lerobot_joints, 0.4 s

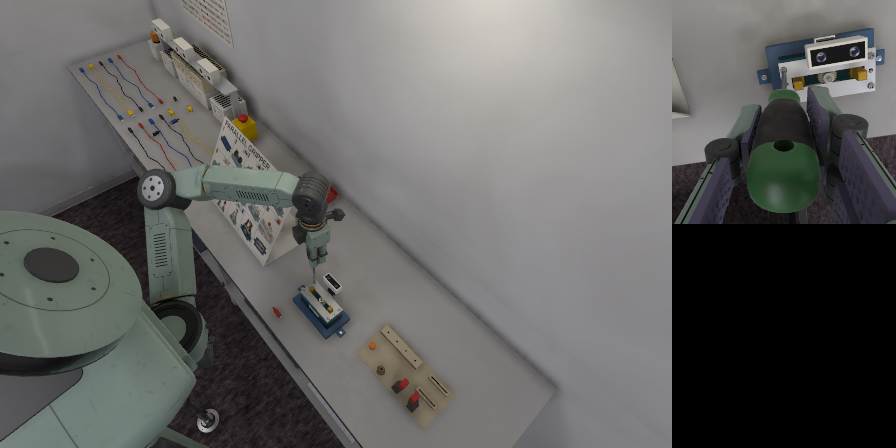R joints -61 115 65 115 57 99 -46, 601 -34 229, 0 0 -100, -28 -96 0, 30. Torso joints 612. Base. Camera 232 -424 1094, 45 39 -81, 68 -73 3
{"j1.pos": -60.9, "j2.pos": 114.9, "j3.pos": 65.4, "j4.pos": 114.6, "j5.pos": 56.7, "j6.pos": 99.5, "j7.pos": -46.0, "grip.pos": 25, "t1.pos": 612.1, "forward.pos": 0.0, "left.pos": 0.0, "turn_left.pos": 0.0}

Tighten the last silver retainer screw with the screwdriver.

{"j1.pos": -61.0, "j2.pos": 115.6, "j3.pos": 65.8, "j4.pos": 114.3, "j5.pos": 56.1, "j6.pos": 99.2, "j7.pos": -95.9, "grip.pos": 0, "t1.pos": 611.1, "forward.pos": 0.0, "left.pos": 0.1, "turn_left.pos": 0.0}
